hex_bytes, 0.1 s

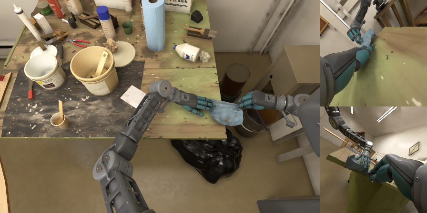R 334 766 392, -61 77 19, -74 -64 24, 0, tips 19 46 124, 27 55 127, 6 49 126, -10 44 56. L 118 823 404, 21 97 9, -97 19 14, 32, tips 55 -104 75, 27 -146 94, 4 -156 99, -17 -144 99. Base. Camera 1587, -3 89 46, 100 4 0

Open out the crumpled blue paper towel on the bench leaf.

800800800800800800FFF800800800800800800800800800800800800800800800800800800D13800800800800800800800800800800800800800800800
